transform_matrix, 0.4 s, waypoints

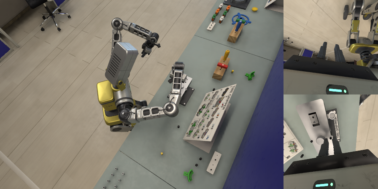R 463 -31 136, 0 0 -100, -72 70 0, 16. L 273 319 144, -51 13 -85, -25 -97 0, 26. Base. Camera 196 -696 1316, -1 48 -88, 97 -22 -13
right matrix: -0.697 -0.717 0.000 0.463 -0.717 0.697 0.003 -0.031 -0.002 0.002 -1.000 0.136; gripper: 0.016
left matrix: 0.823 -0.253 -0.508 0.273 -0.216 -0.967 0.132 0.319 -0.525 0.002 -0.851 0.144; gripper: 0.026
base: 0.000 0.000 0.000

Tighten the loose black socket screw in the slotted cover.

right matrix: -0.703 -0.711 0.004 0.462 -0.711 0.703 -0.004 -0.031 0.000 -0.005 -1.000 0.122
